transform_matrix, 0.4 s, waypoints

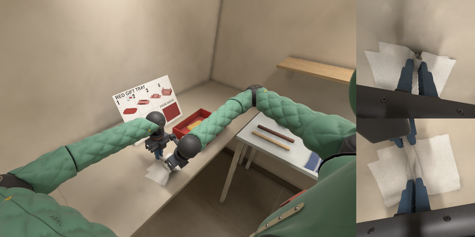R 586 14 53, 45 8 -89, 17 -98 0, 3. L 669 30 50, -6 -1 -100, 17 -99 0, 11. Base. Camera 150 326 701, 64 -50 -58, -60 -80 3
right matrix: 0.878 0.174 0.445 0.586 0.157 -0.985 0.076 0.014 0.452 0.003 -0.892 0.053; gripper: 0.003
left matrix: 0.984 0.169 -0.057 0.669 0.169 -0.986 -0.014 0.030 -0.059 0.005 -0.998 0.050; gripper: 0.011
base: 0.000 0.000 0.000

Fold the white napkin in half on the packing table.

right matrix: 0.877 0.182 0.446 0.585 0.166 -0.983 0.074 0.014 0.452 0.009 -0.892 0.023; gripper: 0.005
left matrix: 0.985 0.167 -0.053 0.670 0.167 -0.986 -0.012 0.029 -0.055 0.003 -0.998 0.019; gripper: 0.006
